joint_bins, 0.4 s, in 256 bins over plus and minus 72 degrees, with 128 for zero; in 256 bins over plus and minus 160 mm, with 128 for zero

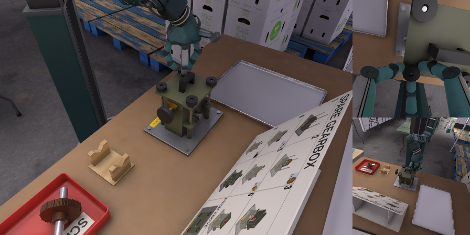R joints 70 6 99 41 -103 98, 263 -287 161, 0 0 -100, -92 -39 0, 30, tips 0 -23 152, 20 12 152, -20 12 152. Torso joints 817. Base. Camera 120 -893 571, 14 69 -70, 98 -19 1

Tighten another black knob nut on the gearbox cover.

128 126 130 127 133 134 15 128 146 118 106 115 112 150 115 112 128 128 128 128
